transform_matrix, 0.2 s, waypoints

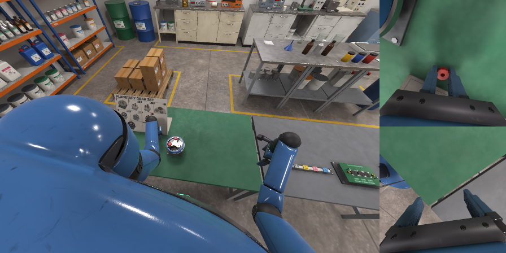R 561 -170 210, 6 6 -100, 100 -2 6, 94. L 406 536 16, 0 0 -100, -70 72 0, 27. Base. Camera 92 38 907, 50 31 -81, 53 -85 0
right matrix: 0.020 0.998 0.061 0.561 0.998 -0.024 0.058 -0.170 0.060 0.060 -0.996 0.210; gripper: 0.094
left matrix: -0.718 -0.697 0.000 0.406 -0.697 0.718 0.001 0.536 0.000 0.001 -1.000 0.016; gripper: 0.027
base: 0.000 0.000 0.000

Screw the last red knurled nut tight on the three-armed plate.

right matrix: 0.020 0.998 0.061 0.561 0.998 -0.024 0.058 -0.170 0.059 0.059 -0.996 0.210
left matrix: -0.711 -0.703 -0.001 0.407 -0.703 0.711 0.001 0.536 0.000 0.001 -1.000 0.026; gripper: 0.022
